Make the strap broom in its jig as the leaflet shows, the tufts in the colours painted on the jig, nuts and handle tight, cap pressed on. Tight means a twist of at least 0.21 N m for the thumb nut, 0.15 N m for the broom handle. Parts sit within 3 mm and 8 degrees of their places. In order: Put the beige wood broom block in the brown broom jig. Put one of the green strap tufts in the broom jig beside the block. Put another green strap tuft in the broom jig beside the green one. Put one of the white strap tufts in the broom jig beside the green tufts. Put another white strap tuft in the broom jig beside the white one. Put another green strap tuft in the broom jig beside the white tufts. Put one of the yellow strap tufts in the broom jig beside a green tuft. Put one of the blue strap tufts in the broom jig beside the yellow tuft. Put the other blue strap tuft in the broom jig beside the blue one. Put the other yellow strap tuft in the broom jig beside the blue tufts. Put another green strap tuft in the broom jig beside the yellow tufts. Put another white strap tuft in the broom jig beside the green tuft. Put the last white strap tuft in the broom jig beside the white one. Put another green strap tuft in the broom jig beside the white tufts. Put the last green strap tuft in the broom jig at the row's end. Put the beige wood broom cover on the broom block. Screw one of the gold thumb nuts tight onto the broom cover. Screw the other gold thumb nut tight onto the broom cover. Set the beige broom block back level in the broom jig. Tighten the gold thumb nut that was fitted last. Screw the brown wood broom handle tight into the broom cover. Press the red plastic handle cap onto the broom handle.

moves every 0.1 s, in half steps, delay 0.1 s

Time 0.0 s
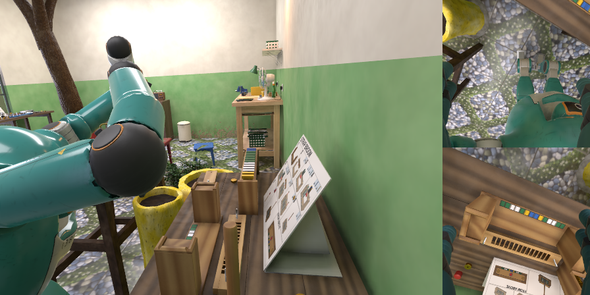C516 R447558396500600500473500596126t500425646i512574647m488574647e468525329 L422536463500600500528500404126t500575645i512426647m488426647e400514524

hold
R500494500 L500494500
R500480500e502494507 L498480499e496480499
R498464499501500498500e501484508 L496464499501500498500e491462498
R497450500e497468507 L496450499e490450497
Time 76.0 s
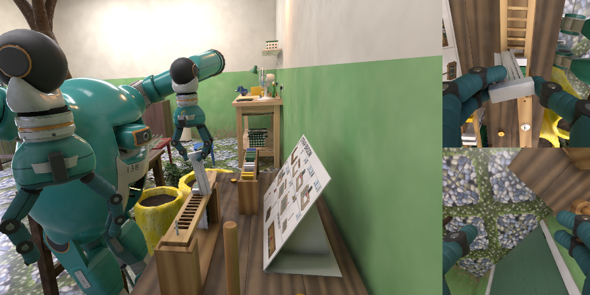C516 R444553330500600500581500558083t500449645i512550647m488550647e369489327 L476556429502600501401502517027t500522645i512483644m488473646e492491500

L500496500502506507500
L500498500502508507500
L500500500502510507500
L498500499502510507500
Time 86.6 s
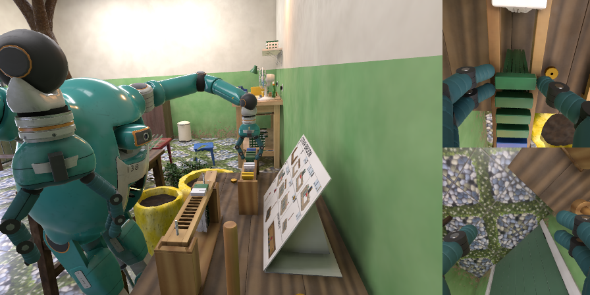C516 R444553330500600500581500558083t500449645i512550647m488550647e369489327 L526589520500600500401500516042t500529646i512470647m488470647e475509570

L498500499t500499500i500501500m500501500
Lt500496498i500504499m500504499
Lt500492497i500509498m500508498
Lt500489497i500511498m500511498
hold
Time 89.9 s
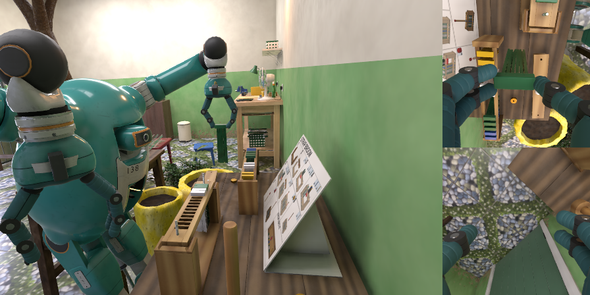C516 R444552330500600500581500558083t500449645i512550647m488550647e369489327 L494540459502600501401501516038t500526645i512472647m488471647e488485533

L451502407
L450496409498500499500e506482410
L450498409
L452502410
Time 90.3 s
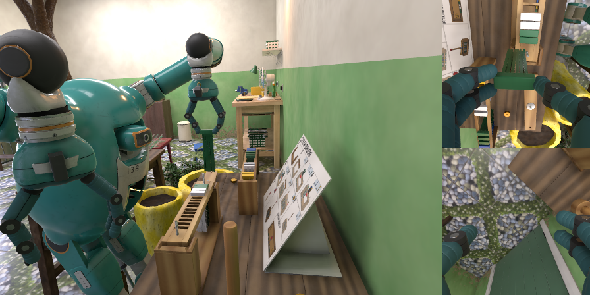C516 R444553330499600500581501558083t500449645i512550647m488550647e370490327 L483541439501600501401501515038t500526645i512472647m488471647e490483513

L457502417
L465518431
L480532461
L491540485e501512483
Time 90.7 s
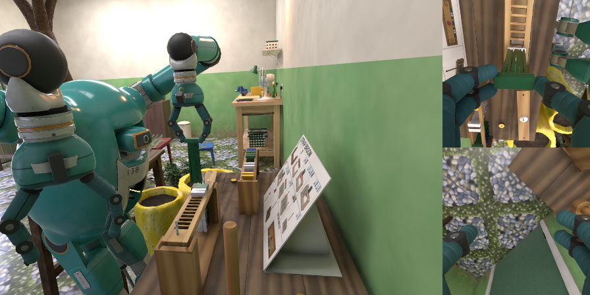C516 R444553330500600500581500558083t500449645i512550647m488550647e369490327 L475544425502600501401501516038t500526645i512472647m488471647e489484498

L500538497
L500528500
L502526501
L502512501
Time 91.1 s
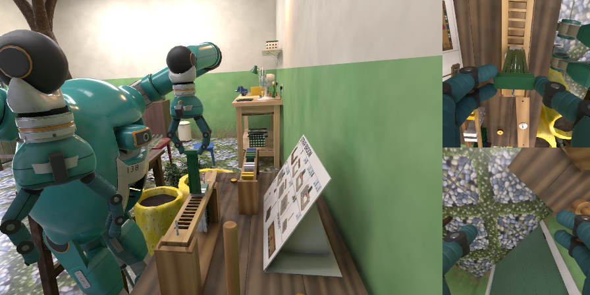C516 R444553330499600500581500558083t500449645i512550647m488550647e370489327 L475551425502600501401501516038t500526645i512472647m488471647e490486497

L500506500
L500502500
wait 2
L503500500501502498500
L503502500500502497500
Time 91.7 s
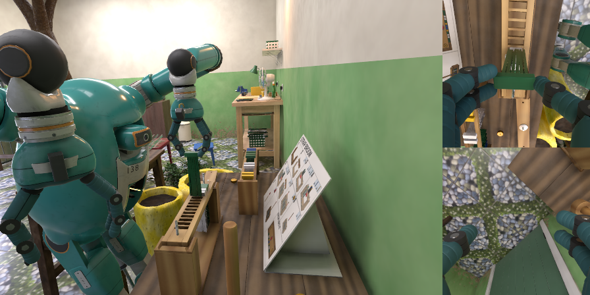C516 R444553330500600500581500558083t500449645i512550647m488550647e369489327 L475551425502600500401501516038t500526645i512472647m488471647e490487497

L503504500498502499500
L503504500498502499500
L502506501
L499506502
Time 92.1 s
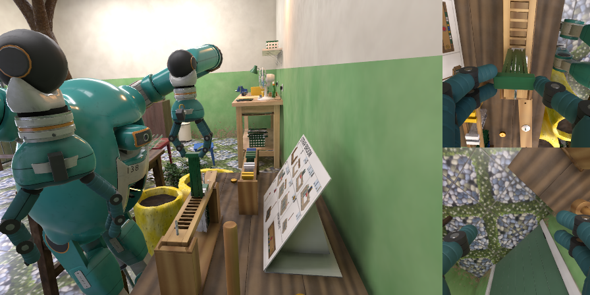C516 R444553330500600500581500558083t500449645i512550647m488550647e369489327 L476552424503600500402503517038t500526645i512472647m488471647e490487497

hold
L500502500
hold
hold
hold
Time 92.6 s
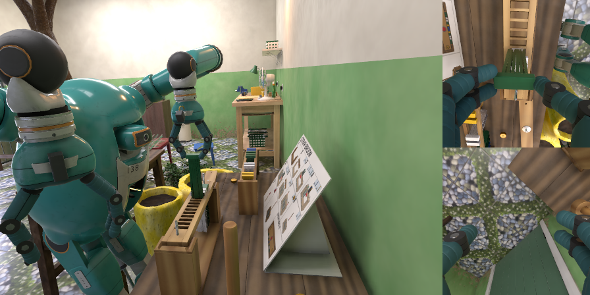C516 R444553330500600500581500558083t500449645i512550647m488550647e369489327 L476553425503600500402503517038t500526645i512472647m488471647e490487497

L499500502
L497502500
hold
L500502500
hold
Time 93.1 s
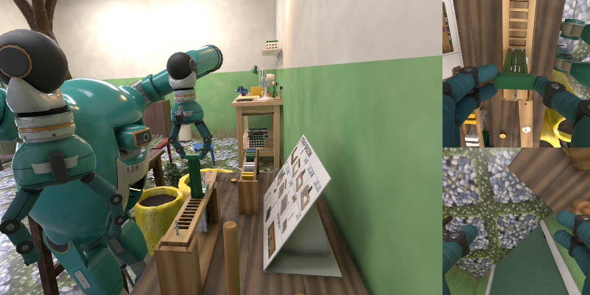C516 R444553330500600500581500558083t500449645i512550647m488550647e369489327 L475553425503600500402503517038t500526645i512472647m488471647e490487497

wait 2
L500502500
L498506499
L498508499
L500508500
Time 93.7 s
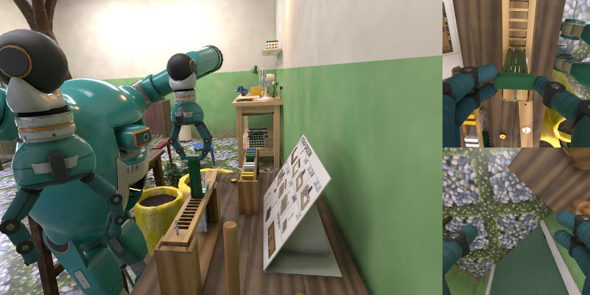C516 R444553330500600500581500558083t500449645i512550647m488550647e369489327 L475554425503600500402503517038t500526645i512472647m488471647e490488497

hold
hold
hold
L501506498
L501514498
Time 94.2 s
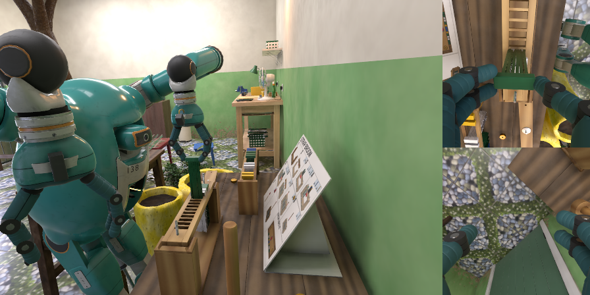C516 R444553330500600500581500558083t500449645i512550647m488550647e369489327 L475555425503600500402503517038t500526645i512472647m488471647e490488497

L501526498
L501536498
L501544498
L502550501
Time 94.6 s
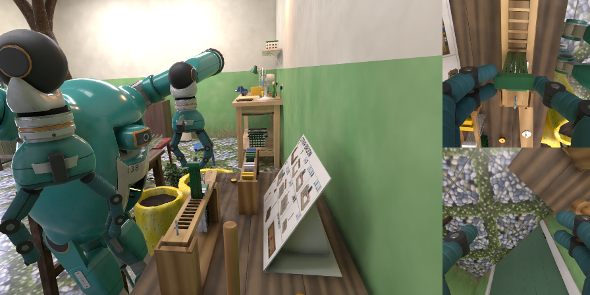C516 R444553330500600500581500558083t500449645i512550647m488550647e369489327 L476560424503600500402503517038t500526645i512472647m488471647e491491496

L500550500
L500550500e503520493
L500550500
L500546500
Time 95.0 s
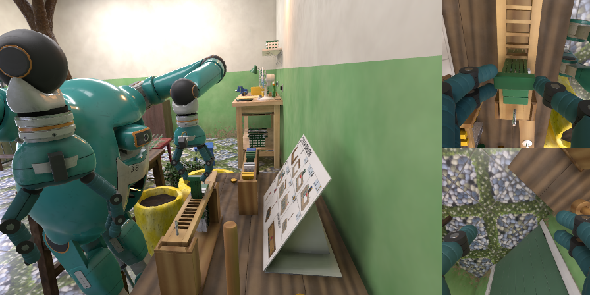C516 R444553330500600500581500558083t500449645i512550647m488550647e369489327 L476571424503600500402503517037t500526645i512472647m488471647e493496495

L500542500
L501530498
L500522500
L500514500
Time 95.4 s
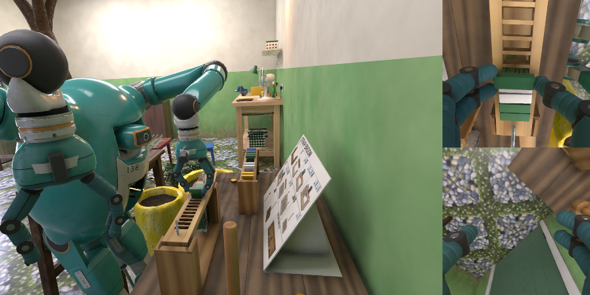C516 R444553330500600500581500558083t500449645i512550647m488550647e370489327 L476580424503600500402503517037t500526645i512472647m488471647e493502493

L500508500
hold
hold
hold
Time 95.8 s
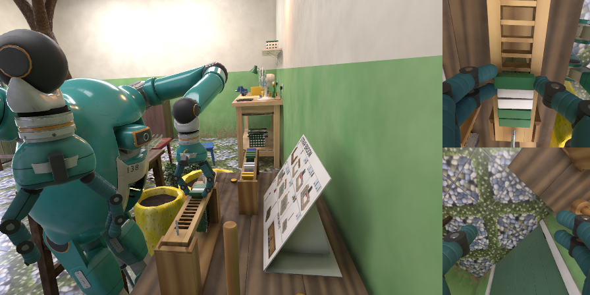C516 R444553330500600500581500558083t500449645i512550647m488550647e369489327 L476582424503600500402503517037t500526645i512472647m488471647e494502493

Lt500495499i500504499m500504499
Lt500501500i500501500m500501500
Lt500502500i500498500m500498500
Lt500502500i500497500m500497500
Lt500503500i500496500m500496500
Lt500509500i500492500m500492500
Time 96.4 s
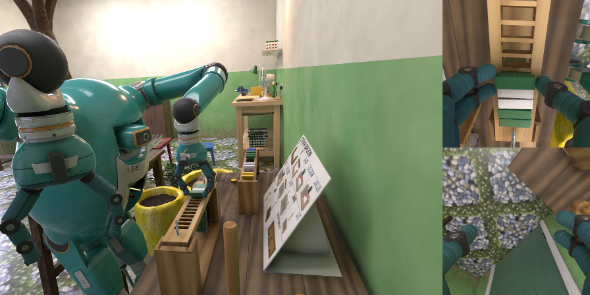C516 R444553330500600500581500558083t500449645i512550647m488550647e369489327 L476582424503600500402503517042t500529646i512471647m488470647e494502493

hold
Lm500496500
hold
hold
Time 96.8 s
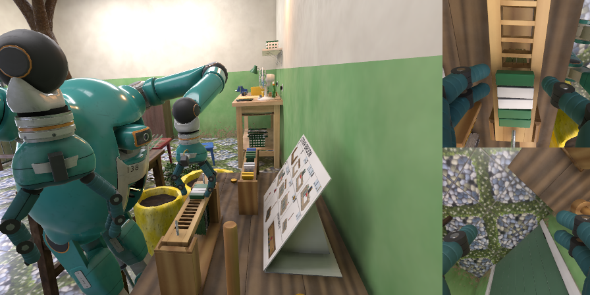C516 R444553330500600500581500558083t500449645i512550647m488550647e369489327 L476582424503600500402503517057t500538646i512463647m488463647e494502493

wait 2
L500490500
L499478502
L500458503
L506444505
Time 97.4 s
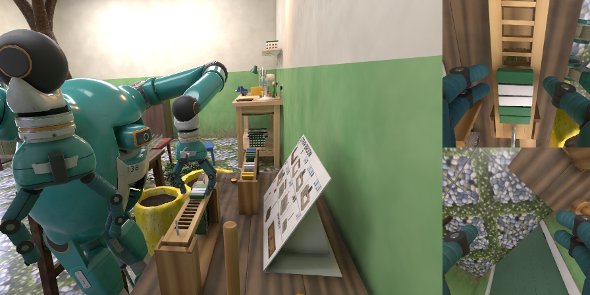C516 R444553330500600500581500558083t500449645i512550647m488550647e369489327 L475579424503600500402503517058t500538646i512463647m488463647e493501494

L522448523
L542460547
L558480565500500503500
L569498574e507500580
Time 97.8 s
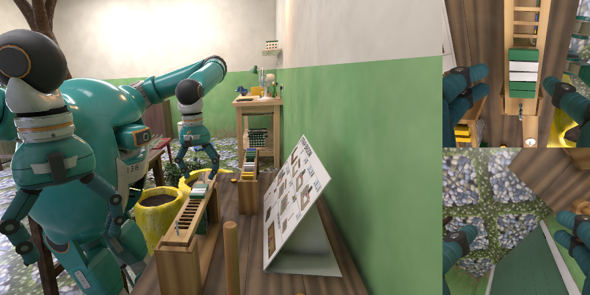C516 R444553330500600500581500558083t500449645i512550647m488550647e369489327 L482568431503600500402503517058t500538646i512463647m488463647e494496506

L575506576
L576506574502498501500
L575506576
L575510579
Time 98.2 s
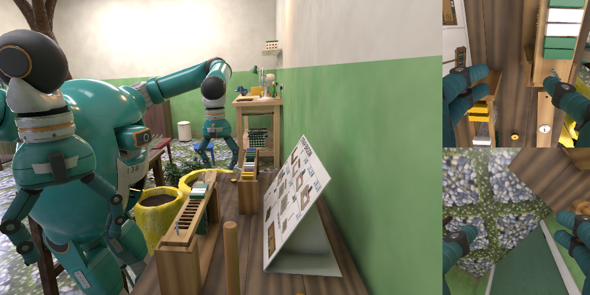C516 R444553330500600500581500558083t500449645i512550647m488550647e369489327 L498569447501600500401501517058t500538646i512463647m488463647e495498523

L573508579499500502500
L570508576e488508560
L557522564500498500500
L542540547
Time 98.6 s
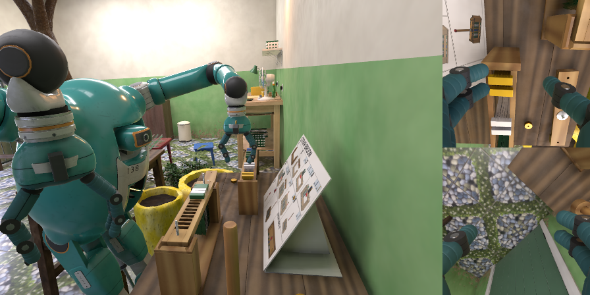C516 R444553330500600500581500558083t500449645i512550647m488550647e369489327 L513571463500600499401501516058t500538646i512463647m488463647e493500536

L524554524
L509556508
L501552498
L498544496500500500500
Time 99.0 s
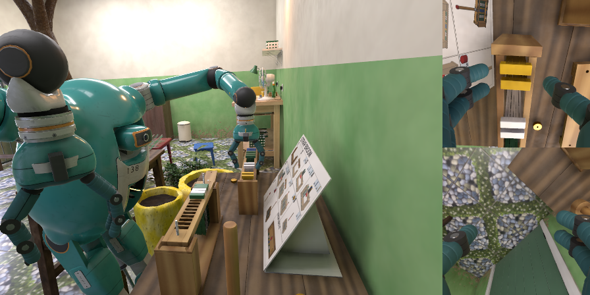C516 R444553330500600500581500558083t500449645i512550647m488550647e369489327 L518583468500600499401500516058t500538646i512463647m488463647e494507537

L500532497
L500522500
L500510500
L500504500
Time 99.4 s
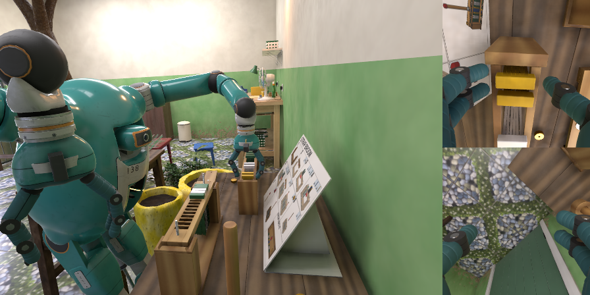C516 R444553330500600500581500558083t500449645i512550647m488550647e369489327 L518589468500600499401500516058t500538646i512463647m488463647e494510536

hold
hold
L500500503
L502502504
hold
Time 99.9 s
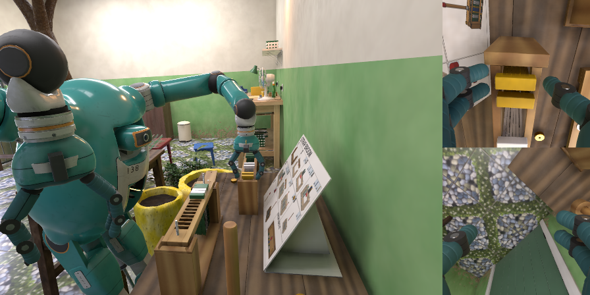C516 R444553330500600500581500558083t500449645i512550647m488550647e369489327 L518589468500600499401500516058t500538646i512463647m488463647e494510536

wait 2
Lt500495500i500505500m500505500
hold
Lt500495500i500505500m500505500
Lt500495500i500501500m500505500
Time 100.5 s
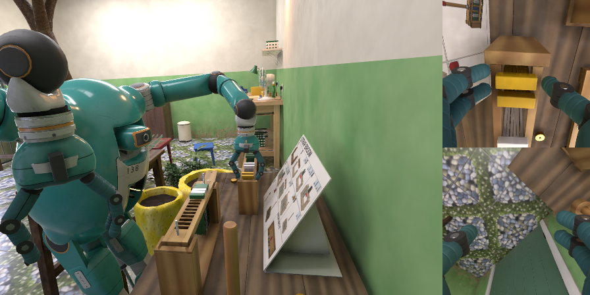C516 R444553330500600500581500558083t500449645i512550647m488550647e369489327 L518589468500600499401501516051t500534646i512465647m488467647e494510536

Lt500495500m500505500
Lt500495500m500505500
Lt500494500m500505500
Lt500497500m500501500
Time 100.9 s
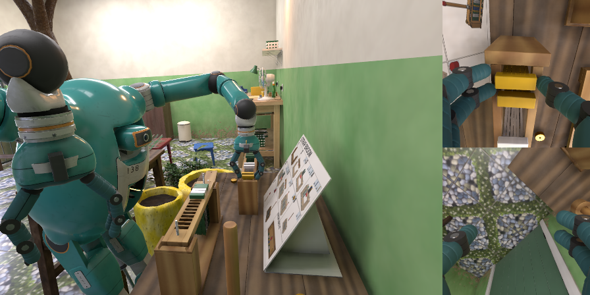C516 R444553330500600500581500558083t500449645i512550647m488550647e369489327 L518589468500600499401501516043t500528646i512465647m488471647e494510536

Lt500496499i500504499m500504499
Lt500492497i500508498m500507498
Lt500489496i500510498m500510497
Li500510498
Li500511498m500510497
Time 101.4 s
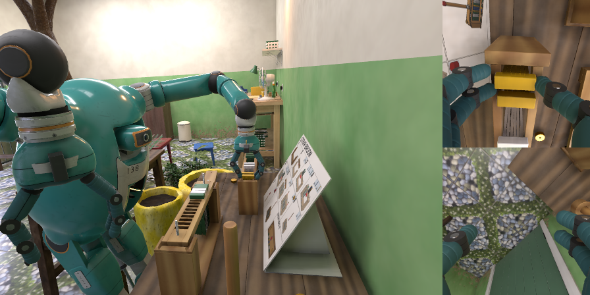C516 R444553330500600500581500558083t500449645i512550647m488550647e369489327 L518589468500600499401500516042t500527645i512466647m488471647e494510536

L499496502
L499488502t500490498
L500478500i500505499m500513497
L500472500
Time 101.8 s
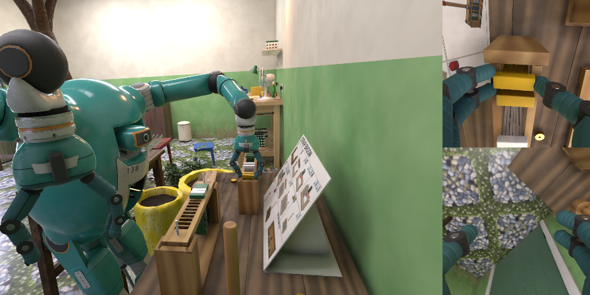C516 R444553330500600500581500558083t500449645i512550647m488550647e369489327 L518588468500600499401500516038t500526645i512470646m488471646e494509537

L500462500e494474501
L500450500
L500436500t500490497i500505499m500510498
L499426502
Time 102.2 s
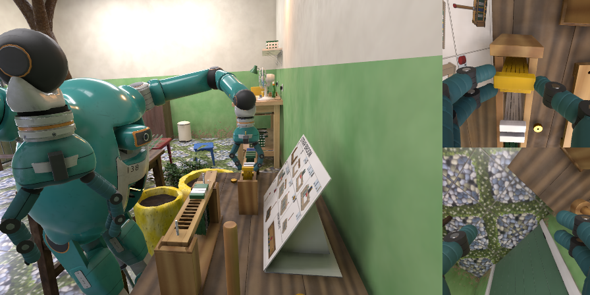C516 R444553330500600500581500558083t500449645i512550647m488550647e369489327 L518580468501600499401501516038t500527645i512471646m488472646e493504537

L500414500
L498412499
L497412497
L497414497e489458494
